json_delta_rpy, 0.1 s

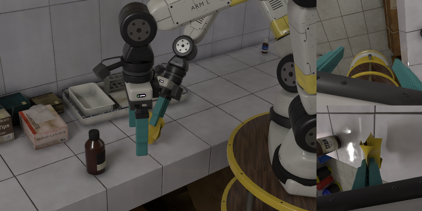R 532 -57 89, 28 52 -81, -40 -70 -59, 4. L 500 343 292, 0 0 -100, 35 -94 0, 110. Camera 314 1186 841, 14 -87 -48, -98 -17 2

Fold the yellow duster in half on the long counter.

{"right": {"position": {"x": 2.4, "y": 3.7, "z": -0.8}, "rotation": {"roll": -3.1, "pitch": 2.0, "yaw": 0.1}, "grip": 0.00}}
